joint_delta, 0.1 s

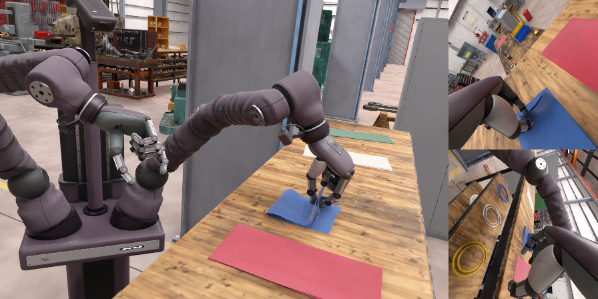R joints 5 22 59 83 -6 50 -81, 559 109 1293, 57 32 -75, -41 91 8, 37, tips 15 5 140, 15 78 141, 6 35 80, -9 32 70, -22 32 63. L joints 12 32 22 46 -60 87 36, 648 477 1237, -22 6 -97, -72 -68 13, 0, tips 15 -29 141, 15 -44 142, 7 -38 66, -9 -37 57, -23 -35 52. Torso joints 505. Camera 1225 18 1575, -89 34 -32, 33 94 7

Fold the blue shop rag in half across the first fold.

R500500500500500500500499t500500500i500500499m501500500r500500501l500500500 L504502500499501492501500t501482495i503516492m500501500r500501500l500501500
